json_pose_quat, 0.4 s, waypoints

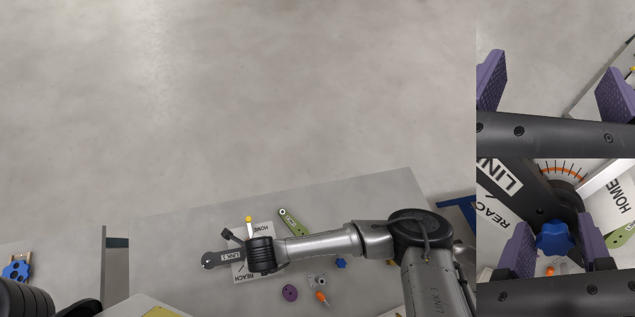R 210 -40 147, 0 0 -100, 100 3 0, 45. L 282 450 787, 76 -19 -62, -40 -89 -21, 94. Base. Head 20 69. Camera 212 19 899, 34 12 -93, 34 -94 0
{"right": {"position": [0.210, -0.040, 0.147], "rotation": [0.000, 0.696, 0.718, 0.000], "gripper": 0.045}, "left": {"position": [0.282, 0.450, 0.787], "rotation": [0.005, -0.871, 0.230, -0.434], "gripper": 0.094}, "base": [0.000, 0.000, 0.000], "head": [0.352, 1.200]}

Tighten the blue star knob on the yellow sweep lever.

{"right": {"gripper": 0.024}}
